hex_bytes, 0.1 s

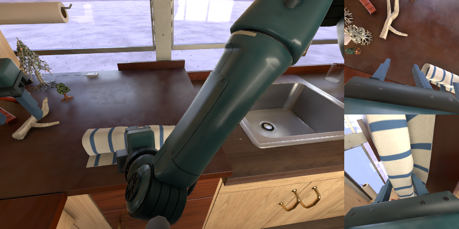R -93 298 263, -35 46 82, 5 88 -47, 52. L -329 213 262, -7 97 24, 97 0 26, 60. Base. Camera 1328, 0 63 78, 100 0 0

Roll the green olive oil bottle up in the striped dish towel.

800800800800800800689800800800800800800746800800800
